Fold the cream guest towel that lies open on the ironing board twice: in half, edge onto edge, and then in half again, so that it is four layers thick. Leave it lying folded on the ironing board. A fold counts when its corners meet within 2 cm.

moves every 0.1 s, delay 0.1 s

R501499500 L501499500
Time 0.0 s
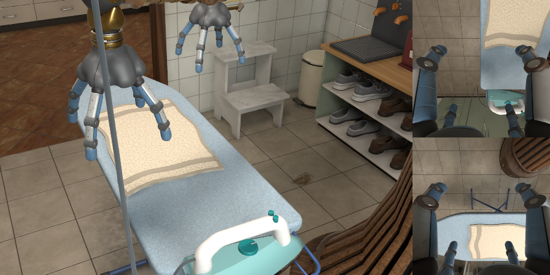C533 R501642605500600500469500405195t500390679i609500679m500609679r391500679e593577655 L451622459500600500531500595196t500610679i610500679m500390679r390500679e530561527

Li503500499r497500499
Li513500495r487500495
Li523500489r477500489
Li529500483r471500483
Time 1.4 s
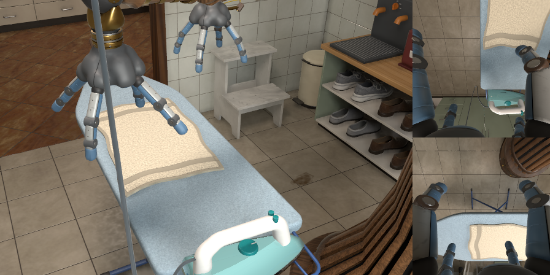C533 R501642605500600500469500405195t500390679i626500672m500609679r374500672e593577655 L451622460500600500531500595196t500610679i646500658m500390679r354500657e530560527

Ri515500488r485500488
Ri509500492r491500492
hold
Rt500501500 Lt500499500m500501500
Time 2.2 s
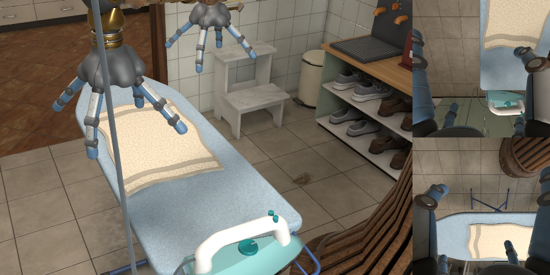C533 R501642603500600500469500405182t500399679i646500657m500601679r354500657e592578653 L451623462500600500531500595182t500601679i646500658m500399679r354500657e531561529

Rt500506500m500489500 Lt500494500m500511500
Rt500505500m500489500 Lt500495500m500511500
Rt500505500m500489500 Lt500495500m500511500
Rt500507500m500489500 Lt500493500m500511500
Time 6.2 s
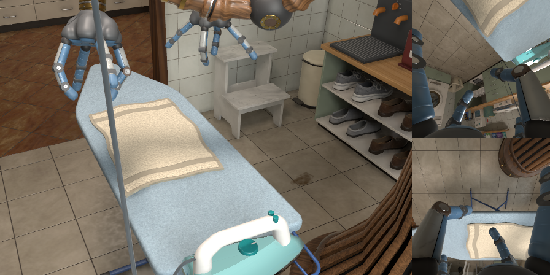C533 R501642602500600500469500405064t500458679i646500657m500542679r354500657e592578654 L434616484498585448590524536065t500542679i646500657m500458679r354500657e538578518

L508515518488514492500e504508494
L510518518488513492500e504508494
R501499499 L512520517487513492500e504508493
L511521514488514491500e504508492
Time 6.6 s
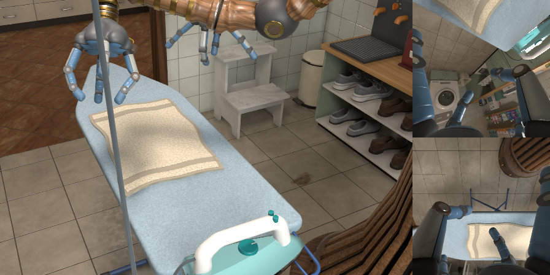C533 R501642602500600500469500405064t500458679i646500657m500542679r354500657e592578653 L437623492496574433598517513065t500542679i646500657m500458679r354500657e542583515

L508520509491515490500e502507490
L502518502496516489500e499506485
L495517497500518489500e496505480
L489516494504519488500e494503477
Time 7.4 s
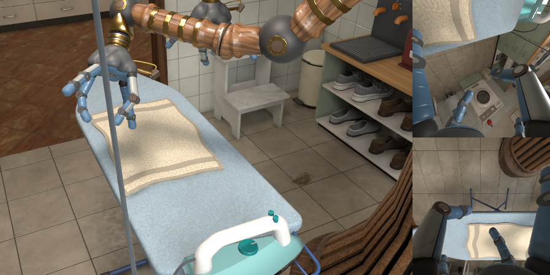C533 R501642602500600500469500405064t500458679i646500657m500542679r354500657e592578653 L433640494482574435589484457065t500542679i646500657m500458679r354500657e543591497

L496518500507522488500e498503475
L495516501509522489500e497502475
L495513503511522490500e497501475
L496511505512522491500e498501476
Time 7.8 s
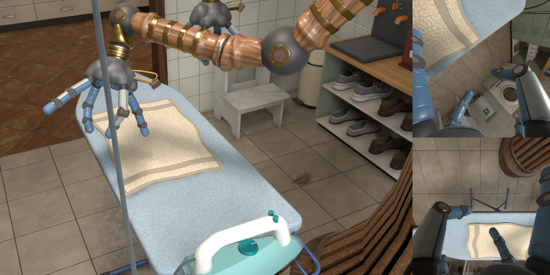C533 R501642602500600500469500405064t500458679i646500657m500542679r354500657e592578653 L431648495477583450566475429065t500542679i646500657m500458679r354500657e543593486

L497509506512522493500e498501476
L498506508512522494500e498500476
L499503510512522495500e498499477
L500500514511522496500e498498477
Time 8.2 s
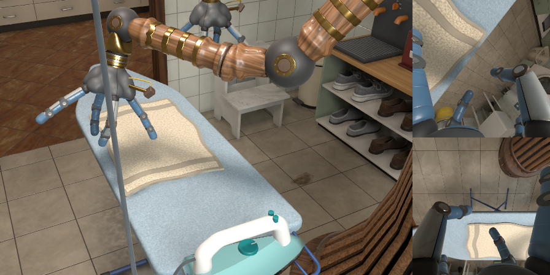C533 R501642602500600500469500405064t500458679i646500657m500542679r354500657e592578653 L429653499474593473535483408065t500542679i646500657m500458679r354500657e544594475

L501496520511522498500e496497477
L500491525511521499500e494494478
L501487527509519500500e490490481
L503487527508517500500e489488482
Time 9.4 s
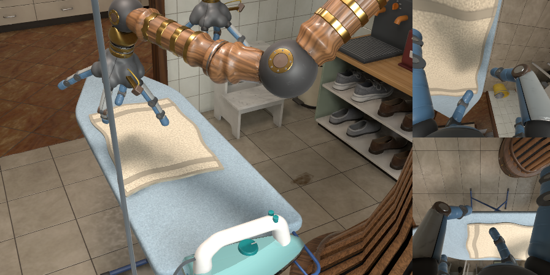C533 R501642602500600500469500405064t500458679i646500657m500542679r354500657e592577653 L436646518478596514480510402065t500542679i646500657m500458679r354500657e536582445

L505490475501491494500e488478478
L505492475500491494500e489478479
L506494474500492494500e491480481
L508495474499492494500e493481482
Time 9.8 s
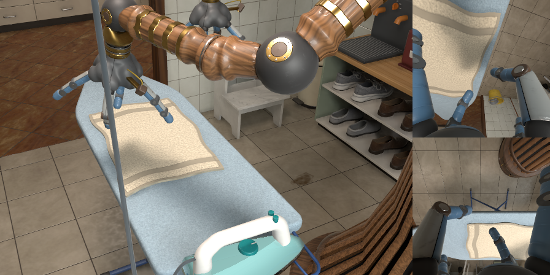C533 R501642602500600500469500405064t500458679i646500657m500542679r354500657e592578653 L438644507484598512494512401065t500542679i646500657m500458679r354500657e534574435

L509496475499492495500e494482484
L509498477499492495500e495483485
L509499477499493495500e495484487
L510499478499494495500e496486489
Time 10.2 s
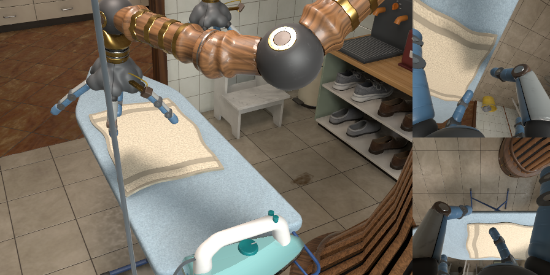C533 R501642602500600500469500405064t500458679i646500657m500542679r354500657e592578653 L442643496490599510508510401065t500542679i646500657m500458679r354500657e534567426

L510499480499494495500e496487490
L509500482498494496500e496489492
L508499485498495497500e497490494
L508499487499496497500e497491495
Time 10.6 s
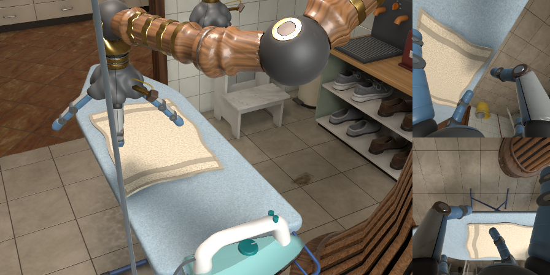C533 R501642602500600500469500405064t500458679i646500657m500542679r354500657e592578653 L446644487495600507517508402065t500542679i646500657m500458679r354500657e534563420

L507499488499497497500e497493497
L506500491499497498500e497495499
L505499494e497495500
L504499496500499499500
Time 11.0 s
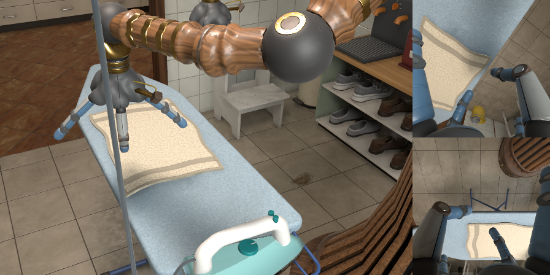C533 R501642602500600500469500405064t500458679i646500657m500542679r354500657e592577653 L448644482498600505523506403065t500542679i646500657m500458679r354500657e535560417

hold
hold
hold
hold
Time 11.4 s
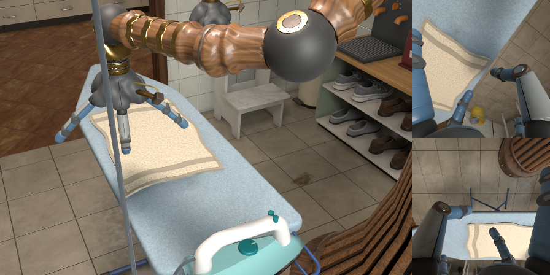C533 R501642602500600500469500405064t500458679i646500657m500542679r354500657e592577653 L449644482499600506523506403065t500542679i646500657m500458679r354500657e535560417

hold
hold
L502498501
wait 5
Re496502500 L501498501e495502503
Re496504501 Le495504502
R501498501e496505501 Le495505502
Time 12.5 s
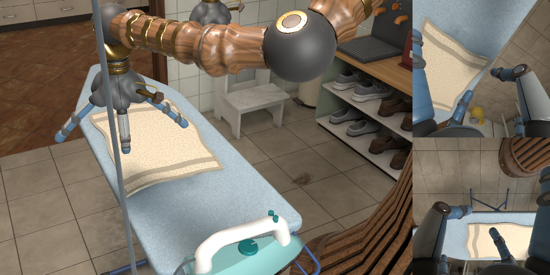C533 R501642602500600500469500405064t500458679i646500657m500542679r354500657e591579654 L449644482499600506523506403065t500542679i646500657m500458679r354500657e534561416

Re495506501 Le495505502
Re495507501 Le495507501
R502499500e495508501 Le495508501
Re494509502 Le495509501
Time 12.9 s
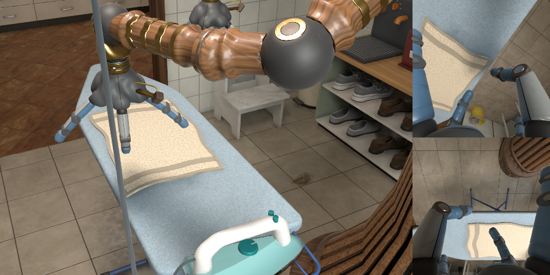C533 R501642602500600500469500405064t500458679i646500657m500542679r354500657e591582655 L449644482499600506523506403065t500542679i646500657m500458679r354500657e534564415

Re494510502 Le494510501
Re493511502 Le494511501
Re493512502 Le494511501
Re493512502 L502498501e494511501
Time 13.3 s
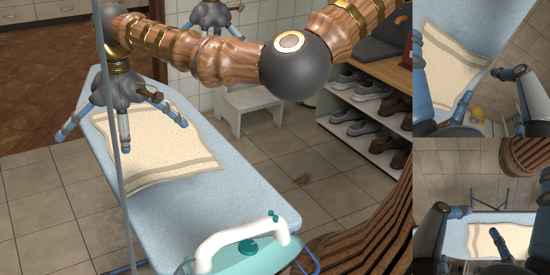C533 R501642602500600500469500405064t500458679i646500657m500542679r354500657e589588656 L449644482499600506523506403065t500542679i646500657m500458679r354500657e533569414

Re493511502 Le494511501
Re493511502 Le494511501
Re492511501 Le494511501
Re492511501 Le494510502
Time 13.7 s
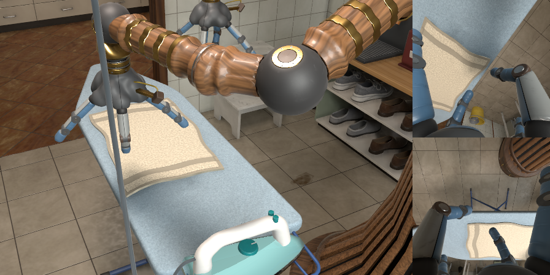C533 R501642602500600500469500405064t500458679i646500657m500542679r354500657e587593658 L449643482499600506523506403065t500542679i646500657m500458679r354500657e532574412

Re493511501 Le494510502
Re493511501 Le494510502
Re492511501 Le494510502
Re492511501 Le494511502
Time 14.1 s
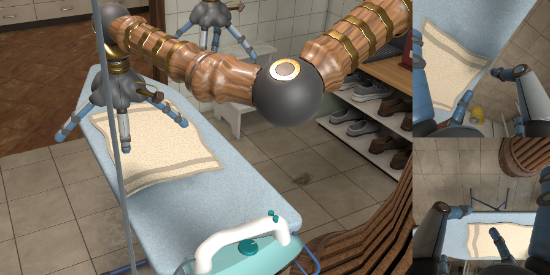C533 R501642602500600500469500405064t500458679i646500657m500542679r354500657e584598658 L449643482499600506523506403065t500542679i646500657m500458679r354500657e531579411

Re492511501 Le494511502
Re492510501 Le494511502
Re492510501 Le494510503
Re493510501 Le494510503
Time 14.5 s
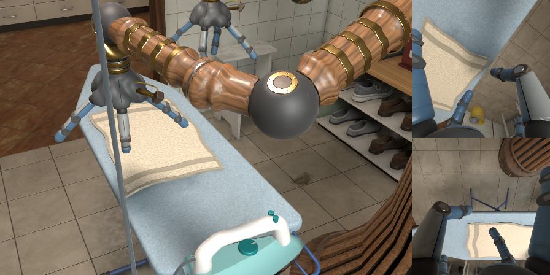C533 R501642602500600500469500405064t500458679i646500657m500542679r354500657e582603659 L449643482499600506523506403065t500542679i646500657m500458679r354500657e529584410

Re494508500 L501500501e494508503
Re494506500 Le495506503
Re495505499 Le495505503
R502501501 L502499500
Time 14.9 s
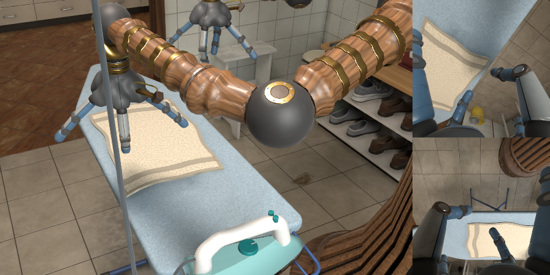C533 R501642602500600500469500405064t500458679i646500657m500542679r354500657e580607660 L449644482499600506523506403065t500542679i646500657m500458679r354500657e528587410

Re497502499 Le497503504
L502500500
hold
L501499501
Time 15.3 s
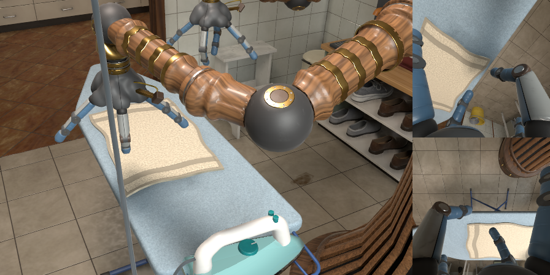C533 R501642602500600500469500405064t500458679i646500657m500542679r354500657e580607660 L449644482499600506523506403065t500542679i646500657m500458679r354500657e528587410

R501500500
hold
hold
R501503479501494500500e488483501 L502502501
R501506457501487500500e476466500 L502505501499500500500
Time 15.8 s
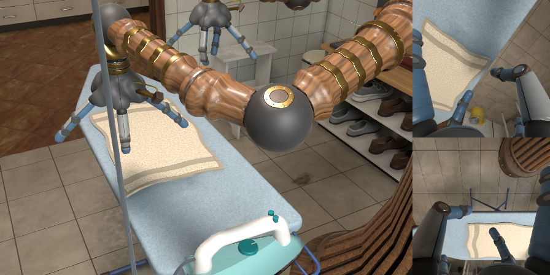C533 R501643598500600500473500404064t500458679i646500657m500542679r354500657e578605660 L449644482499600506523506403065t500542679i646500657m500458679r354500657e528588410

R501507449501485500500e471458496 L501506499
R501508449501486500500e470459489 L501507499
R501509450501486500500e472475479 L502507500
R501509450500486501500e475493471 L502507501
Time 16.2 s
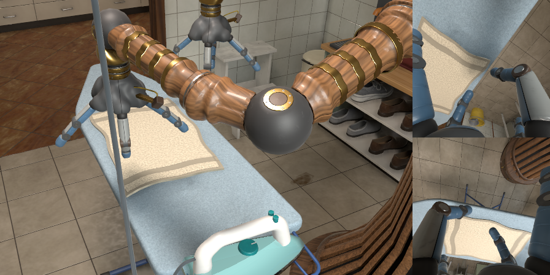C533 R501647576500600504494504400064t500458679i646500657m500542679r354500657e565589655 L449648481499600505523505403065t500542679i646500657m500458679r354500657e529589410

R501510450499487501500e477501467 L501508501
R501510451500488500500e478502465 L501509501
R501511451500489500500e479503462 L502509501
R501511450500491501500e481503461 L502510501
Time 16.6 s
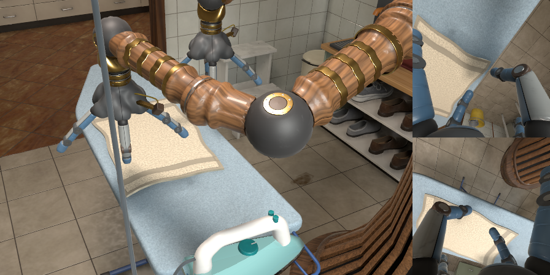C533 R501651554500600505513505401064t500458679i646500657m500542679r354500657e555589639 L449652482499600505523505403065t500542679i646500657m500458679r354500657e529591411

R501512451500492501500e483503461 L502511501
R501513452500494501500e484503459 L502511501
R501513453500496501500 L502511500
R501513455 L501512500500499500500
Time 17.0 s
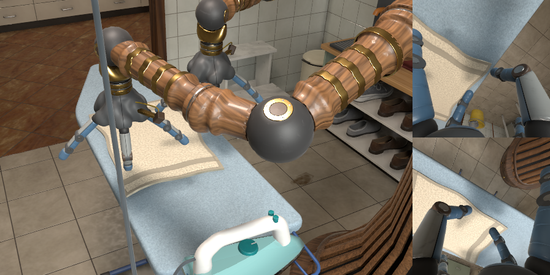C533 R501657532499600506522506403064t500458679i646500657m500542679r354500657e548590621 L449657481499600505523505403065t500542679i646500657m500458679r354500657e530594411

R502513457499499501500 L501513501
R501514460 L502513502
R501514463e494503464 L502514501
R501514467e495501467 L501514500
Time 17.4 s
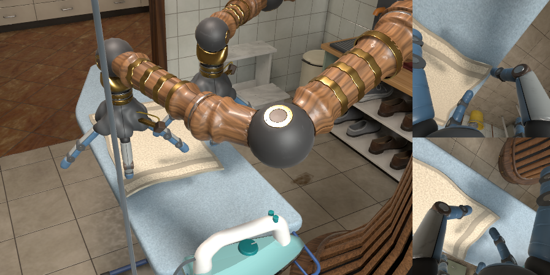C533 R501664513499600505523505403064t500458679i646500657m500542679r354500657e545592604 L449664482499600505524505403065t500542679i646500657m500458679r354500657e531597412

R501508480e498502479 L501508500
hold
hold
hold
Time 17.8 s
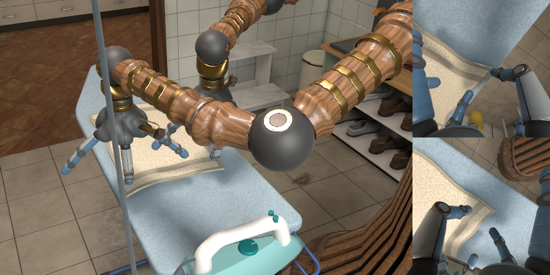C533 R501666508499600505523505403064t500458679i646500657m500542679r354500657e545593600 L449666481499600505524505403065t500542679i646500657m500458679r354500657e531598412

L502499501
hold
hold
L501499500
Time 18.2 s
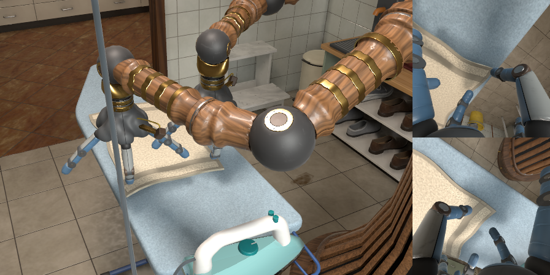C533 R501666508498600505523505403064t500458679i646500657m500542679r354500657e545593600 L449666481499600505524505403065t500542679i646500657m500458679r354500657e531599412

hold
hold
R501515502 L503515502
R501529503 L504529503e501512507
R501529502 L503529503
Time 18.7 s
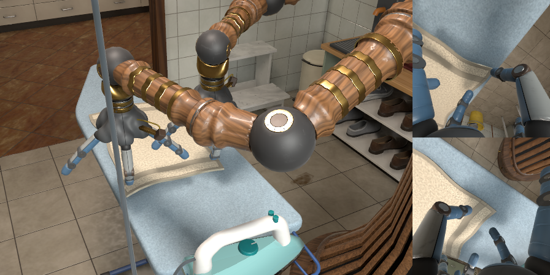C533 R501671509499600505523505403064t500458679i646500657m500542679r354500657e546596600 L450671482499600505524505403065t500542679i646500657m500458679r354500657e532601413

R501520501500500500500 L502519501
R502513501 L502512501
R502507501 L502507500
R502504501 L501505501
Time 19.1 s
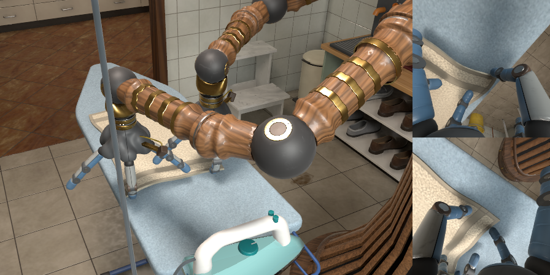C533 R501679509499600505523505403064t500458679i646500657m500541679r354500657e547599599 L450679482499600505524505403065t500542678i646500657m500457679r354500657e533604414

L501505501
Rm501502501
Lt500501501m500501500
Rt500503500m500500501 Lt500499501m500503500
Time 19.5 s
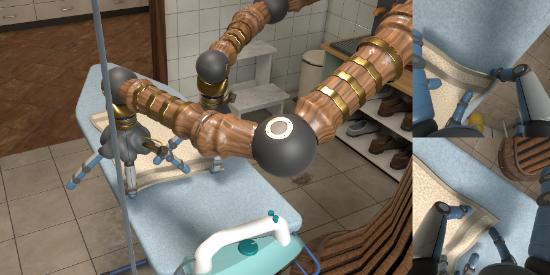C533 R501679508499600504523504403063t500458679i646500657m500541678r354500657e548599599 L450679482499600504524504403065t500542678i646500657m500457679r354500657e532604415

R501502502t500505500m500497501 L501503501t500497501m500505500
R501501502 L501502501t500496501
R501501502t500506500m500496501 L501502501t500495500m500506500
Rt500506500m500495500 Lt500494500m500502500
Rt500506500m500495500 L502502500t500494500
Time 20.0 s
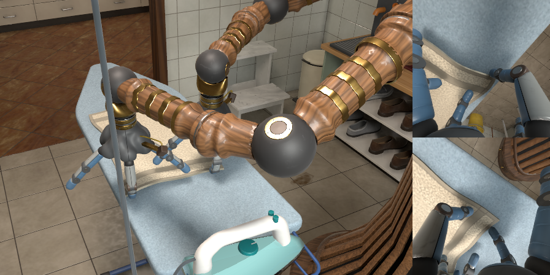C533 R501679509499600504523504403056t500463679i646500657m500539679r354500657e548599599 L450679482499600504524504403060t500538679i646500657m501459680r354500657e532604415

Rt500506499m500495500 Lt500495500
Rt500507499m500496500 Lt500495500
Rm500496500 L502502501t500495500
R502500501t500506500m500496500 Lt500495500
